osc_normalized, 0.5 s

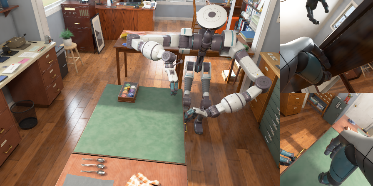R 710 -270 964, 6 1 -100, 97 23 6, 59, tips 21 18 153, 30 98 154, 6 98 155. L 727 -145 713, 43 -72 -54, -28 46 -84, 10, tips 21 -43 153, 30 -72 154, 6 -74 155. Base. Camera 2113 -292 1849, -83 -13 -55, -16 99 0

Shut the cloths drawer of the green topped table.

[0.000, 0.000, 0.000, 0.000, 0.000, 0.000, 0.00, 0.000, 0.000, 0.000, 0.000, 0.000, 0.000, 0.000, 0.000, 0.000, -0.003, -0.080, 0.000, 0.000, 0.000, 0.000, 0.80, 0.000, 0.000, 0.000, 0.000, 0.000, 0.000, 0.000, 0.000, 0.000, 0.000, 0.000, 0.000]
